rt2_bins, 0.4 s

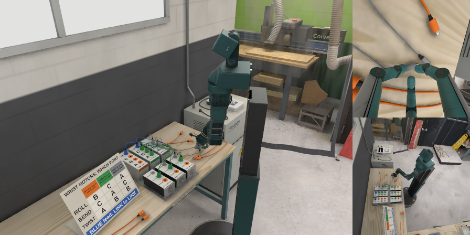R 236 -400 39, 17 -43 -89, -64 -73 23, 21, tips 0 -19 152, 15 9 152, -17 10 151. Base. Camera -25 1326 1252, 22 -85 -48, -97 -24 -2

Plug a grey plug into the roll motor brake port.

0 130 126 129 96 114 98 210 128 128 128 128 128 128 128 128 128 128 128 128
